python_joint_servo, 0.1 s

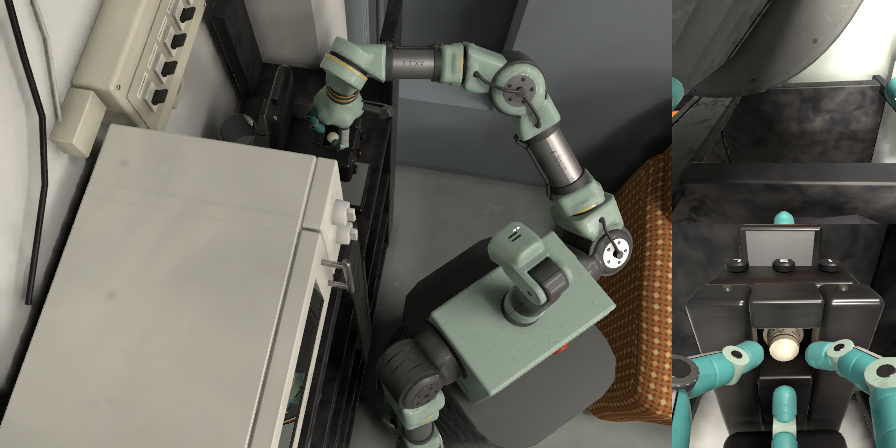R joints 133 -1 -113 62 -73 99 100, 518 71 1357, 10 15 -98, -27 96 12, 33, tips 0 -25 147, 21 14 147, -20 12 146. L joints -22 7 -11 48 3 -22 2, 49 243 468, 12 1 -99, -94 32 -11, 142, tips 0 82 147, 71 -41 147, -71 -41 147. Torso joints 490. Camera -36 332 2484, 32 -13 -94, -55 -83 -7
right.servo_j([2.315, -0.019, -1.973, 1.082, -1.266, 1.725, 1.740])
right.gripper.move(0.033)
right.move_thumb(0.000, -0.025, 0.147)
right.move_index(0.021, 0.014, 0.147)
right.move_middle(-0.020, 0.012, 0.146)
left.servo_j([-0.389, 0.114, -0.196, 0.843, 0.061, -0.376, 0.027])
left.gripper.move(0.142)
left.move_thumb(0.000, 0.082, 0.147)
left.move_index(0.071, -0.041, 0.147)
left.move_middle(-0.071, -0.041, 0.147)
torso.move(0.490)

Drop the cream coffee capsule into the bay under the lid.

right.servo_j([2.333, -0.006, -1.962, 1.085, -1.263, 1.727, 1.739])
right.gripper.move(0.062)
right.move_thumb(0.000, -0.043, 0.146)
right.move_index(0.036, 0.021, 0.146)
right.move_middle(-0.035, 0.020, 0.146)
